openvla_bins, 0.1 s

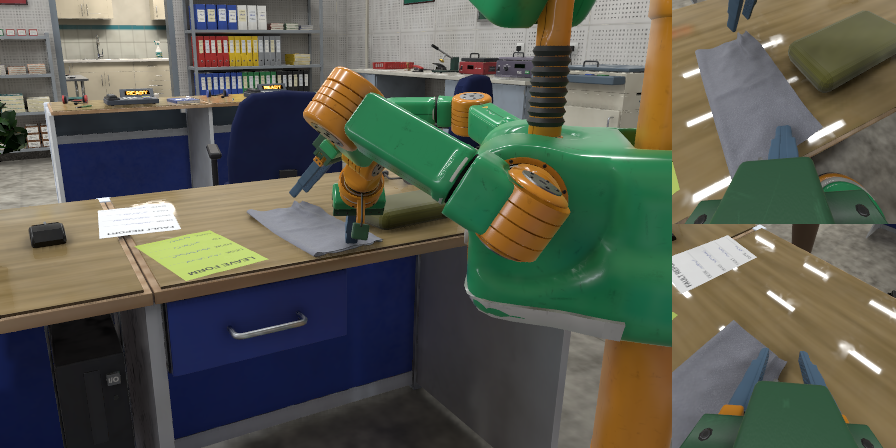R -74 -76 1284, -59 64 48, 44 -25 86, 43. L 28 22 1049, -7 52 85, 100 -2 9, 0. Camera 476, -1 -96 -29

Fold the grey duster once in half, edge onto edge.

128 132 128 127 133 127 125 128 128 128 128 128 128 0
